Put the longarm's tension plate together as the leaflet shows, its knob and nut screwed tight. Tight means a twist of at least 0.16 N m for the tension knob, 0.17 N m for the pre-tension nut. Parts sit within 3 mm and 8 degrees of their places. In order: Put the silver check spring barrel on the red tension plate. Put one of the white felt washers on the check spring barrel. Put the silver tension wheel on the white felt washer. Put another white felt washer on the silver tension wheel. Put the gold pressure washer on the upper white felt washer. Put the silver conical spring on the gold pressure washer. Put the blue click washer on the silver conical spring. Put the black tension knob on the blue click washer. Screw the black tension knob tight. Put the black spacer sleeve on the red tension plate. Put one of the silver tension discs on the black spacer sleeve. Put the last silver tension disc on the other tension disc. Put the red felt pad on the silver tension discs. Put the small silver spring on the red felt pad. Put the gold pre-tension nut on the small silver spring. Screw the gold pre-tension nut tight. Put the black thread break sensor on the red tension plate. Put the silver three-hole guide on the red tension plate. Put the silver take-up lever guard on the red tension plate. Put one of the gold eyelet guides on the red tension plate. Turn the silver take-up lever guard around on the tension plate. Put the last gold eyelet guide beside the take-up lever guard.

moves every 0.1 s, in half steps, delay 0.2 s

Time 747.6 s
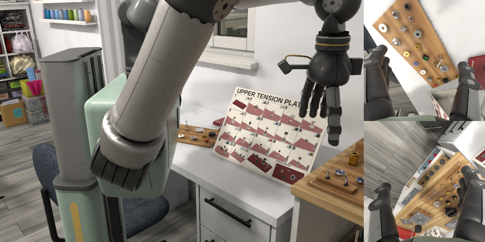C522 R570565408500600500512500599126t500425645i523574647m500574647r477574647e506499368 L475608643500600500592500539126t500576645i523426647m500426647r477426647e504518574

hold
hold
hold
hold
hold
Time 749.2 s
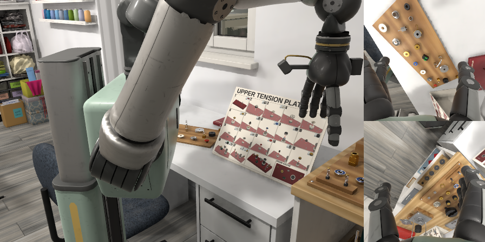C522 R570565408500600500512500599126t500425645i523574647m500574647r477574647e506499368 L475609644500600500592500539126t500576645i523397629m500426647r477397629e504518574

L490526498t500491500m500509500
L488536498t500490500m500510500
L486548496t500491500m500510500
L484558497500498500500t500492500m500510500
L482568499t500494500m500511500
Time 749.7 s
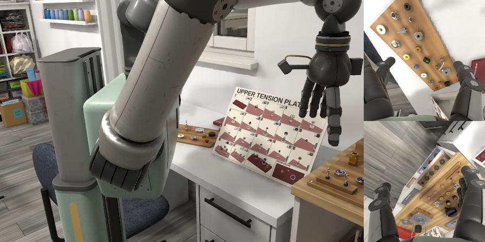C522 R570565408500600500512500599126t500425645i523574647m500574647r477574647e506499368 L473615644500600500592500539109t500565646i523397629m500438647r477397629e504521576

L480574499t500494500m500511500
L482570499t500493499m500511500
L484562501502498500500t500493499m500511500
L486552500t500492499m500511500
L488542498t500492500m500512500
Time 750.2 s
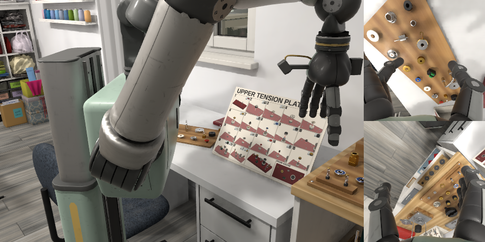C522 R570565408500600500512500599126t500425645i523574647m500574647r477574647e506499368 L469635644501600499592500540083t500555645i523397629m500455647r477397629e504530583

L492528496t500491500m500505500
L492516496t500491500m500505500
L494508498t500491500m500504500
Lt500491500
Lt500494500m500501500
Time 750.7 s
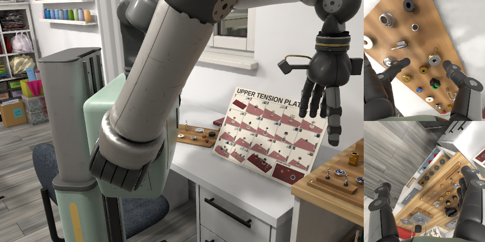C522 R570565408500600500512500599126t500425645i523574647m500574647r477574647e506499368 L466644643501600500591500541060t500543645i523397629m500466647r477397629e503536586

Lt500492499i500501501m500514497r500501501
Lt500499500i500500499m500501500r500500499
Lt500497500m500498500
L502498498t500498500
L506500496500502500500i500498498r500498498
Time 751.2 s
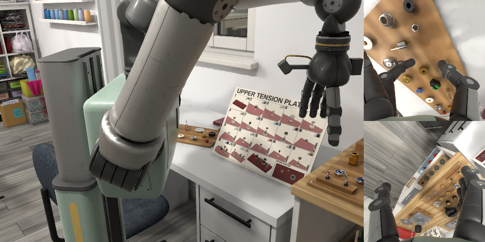C522 R570565408500600500512500599126t500425645i523574647m500574647r477574647e506499368 L467644644501600500591499541044t500535645i523399631m500474646r477399631e503536586

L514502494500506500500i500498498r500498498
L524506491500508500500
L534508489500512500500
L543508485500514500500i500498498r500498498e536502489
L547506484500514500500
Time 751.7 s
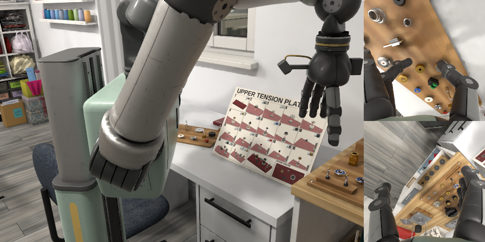C522 R570565408500600500512500599126t500425645i523574647m500574647r477574647e506499368 L471645642500600500593500536046t500533645i523402633m500469646r477402633e505535585

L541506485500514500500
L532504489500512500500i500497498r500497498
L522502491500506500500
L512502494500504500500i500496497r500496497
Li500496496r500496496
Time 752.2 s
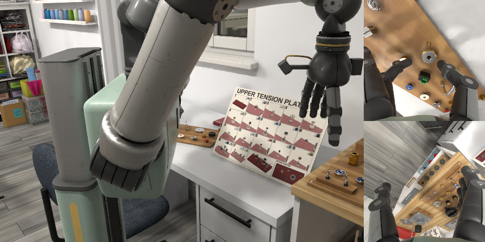C522 R570565408500600500512500599126t500425645i523574647m500574647r477574647e506499368 L482647639500600500597500525046t500533645i523402634m500469646r477402634e513535582

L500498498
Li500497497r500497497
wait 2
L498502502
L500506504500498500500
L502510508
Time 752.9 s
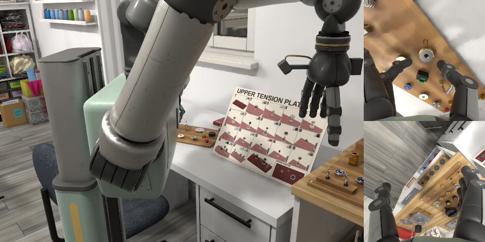C522 R570565408500600500512500599126t500425645i523574647m500574647r477574647e506499368 L483648638500600500597500523046t500533645i523401632m500469646r477401632e514535581

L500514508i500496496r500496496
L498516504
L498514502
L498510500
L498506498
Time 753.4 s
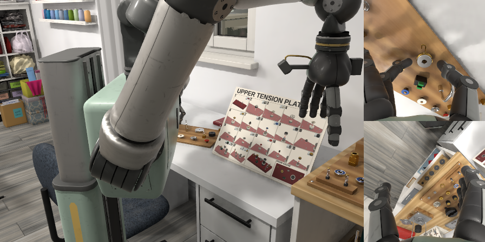C522 R570565408500600500512500599126t500425645i523574647m500574647r477574647e506500368 L484651640500600499597500524046t500533645i523400632m500469646r477400632e513537583

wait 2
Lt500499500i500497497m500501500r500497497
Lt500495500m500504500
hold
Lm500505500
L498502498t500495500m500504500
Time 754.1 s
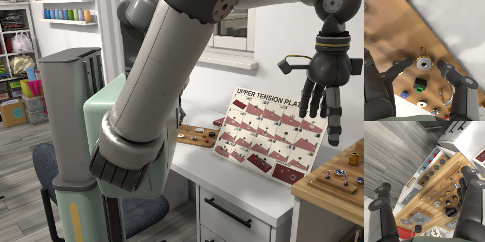C522 R570565408500600500512500599126t500425645i523574647m500574647r477574647e506499368 L484653641500600500597500524044t500532645i523401632m500471646r477401632e513538584

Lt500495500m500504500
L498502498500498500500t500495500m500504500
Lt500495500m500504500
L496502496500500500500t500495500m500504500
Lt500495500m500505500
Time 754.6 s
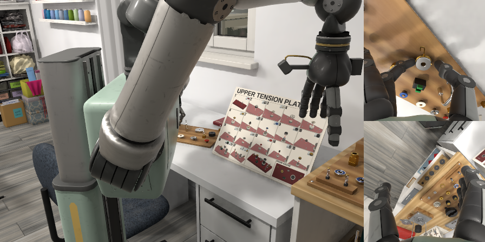C522 R570565408500600500512500599126t500425645i523574647m500574647r477574647e506499368 L484653641500600500597500525034t500528645i523401632m500476646r477401632e513538584

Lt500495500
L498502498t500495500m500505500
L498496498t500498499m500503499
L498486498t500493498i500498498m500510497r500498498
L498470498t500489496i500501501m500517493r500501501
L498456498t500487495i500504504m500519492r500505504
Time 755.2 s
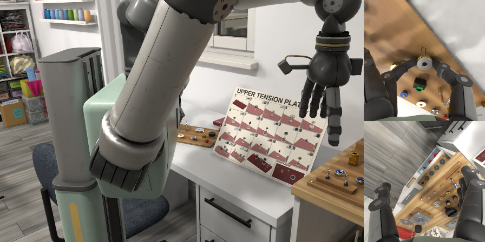C522 R570565408500600500512500599126t500425645i523574647m500574647r477574647e506500368 L484652640500600500597500525027t500524645i523401632m500479647r477401632e513537583

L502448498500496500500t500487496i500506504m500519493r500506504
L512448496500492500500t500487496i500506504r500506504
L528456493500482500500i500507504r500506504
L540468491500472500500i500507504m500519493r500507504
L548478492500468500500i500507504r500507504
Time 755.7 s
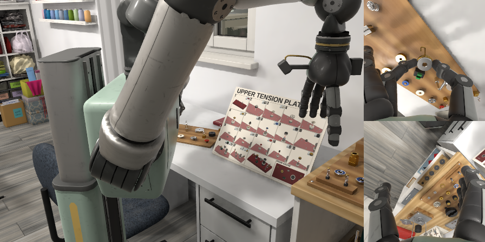C522 R570565408500600500512500599126t500425645i523574647m500574647r477574647e506499368 L485642640500600500596500527024t500522645i523408638m500481646r477408638e514531580

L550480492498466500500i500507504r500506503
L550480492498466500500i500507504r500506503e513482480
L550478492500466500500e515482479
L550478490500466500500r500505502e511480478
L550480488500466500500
